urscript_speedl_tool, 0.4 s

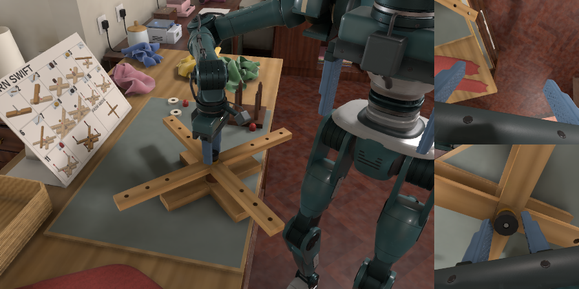R -14 532 683, 0 100 -1, -39 -1 -92, 41. L 185 229 355, 0 100 0, 74 0 -67, 110. Base. Camera 645, 0 59 80, 100 0 0

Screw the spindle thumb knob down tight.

speedl(in_tool([0.000, 0.000, 0.000, 0.01, -0.01, -2.00]), a=5) # right
rq_move(161) # right
speedl(in_tool([0.000, 0.000, 0.000, 0.00, 0.00, 0.00]), a=5) # left
rq_move(0) # left
set_base([0.000, 0.000, 0.000])
